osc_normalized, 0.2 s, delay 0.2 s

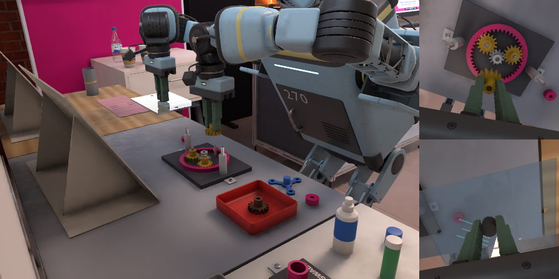R 482 -241 128, 0 0 -100, 2 -100 0, 21. L 468 16 110, 0 1 -100, 18 -98 -1, 17. Base. Camera 912 724 413, -48 -79 -38, -84 54 -4

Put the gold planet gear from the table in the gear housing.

[0.000, 0.000, 0.000, 0.000, 0.000, 0.000, 0.82, -0.004, -0.004, -0.019, -0.007, -0.003, 0.002, 0.86, 0.000, 0.000, 0.000]
